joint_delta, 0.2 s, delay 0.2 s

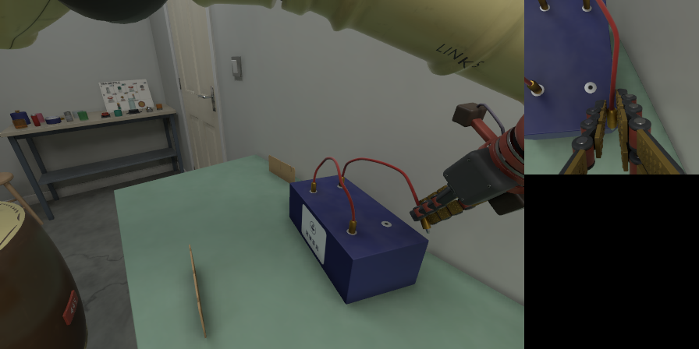R joints 26 67 1 44 38 76 59, 837 -203 176, 20 57 -80, 98 -16 12, 12. Torso joints 255. Base. Camera 446 -440 433, 31 85 -43, 93 -36 -4

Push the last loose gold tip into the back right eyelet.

R514486518529579501480495
